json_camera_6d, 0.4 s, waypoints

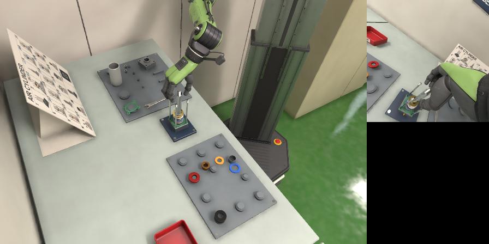R -16 -93 1003, -4 65 76, -87 35 -34, 40, tips 15 19 125, 24 75 126, 7 74 125, -10 40 66. Base. Camera 881, 3 -64 -77
{"arm": {"position": [-0.016, -0.093, 1.003], "rotation": [0.487, 0.679, -0.549, -0.872, 0.349, -0.343], "gripper": 0.040, "thumb": [0.015, 0.019, 0.125], "index": [0.024, 0.075, 0.126], "middle": [0.007, 0.074, 0.125], "ring": [-0.010, 0.040, 0.066]}, "base": [0.000, 0.000, 0.000]}

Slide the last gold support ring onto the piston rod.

{"arm": {"position": [-0.024, -0.124, 0.961], "rotation": [0.407, 0.708, -0.577, -0.909, 0.253, -0.330], "gripper": 0.040, "thumb": [0.015, 0.019, 0.125], "index": [0.024, 0.074, 0.126], "middle": [0.007, 0.074, 0.125], "ring": [-0.010, 0.041, 0.066]}, "base": [0.000, 0.000, 0.000]}
